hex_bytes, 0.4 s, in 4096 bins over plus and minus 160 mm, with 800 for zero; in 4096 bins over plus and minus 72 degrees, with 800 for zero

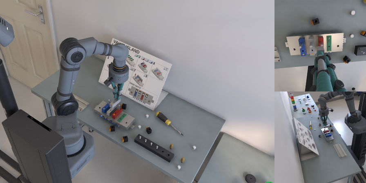R -27 1061 1050, -1 100 0, 99 1 11, 7. Base. Camera 2087, 5 69 72, 100 -7 0

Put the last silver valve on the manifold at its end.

7059A3A6D7F67FC7ACFFF800800800
